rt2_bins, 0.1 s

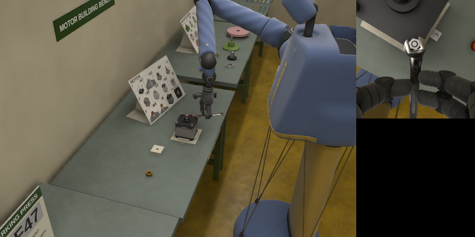R 505 -133 113, 2 -6 -100, 30 -95 7, 6, tips 0 -16 159, 15 13 161, -15 13 160. Base. Camera 417 1676 1319, 11 -82 -56, -99 -14 0

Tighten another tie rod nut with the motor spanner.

0 127 134 128 128 128 103 255 128 128 128 128 128 128 128 128 128 128 128 128
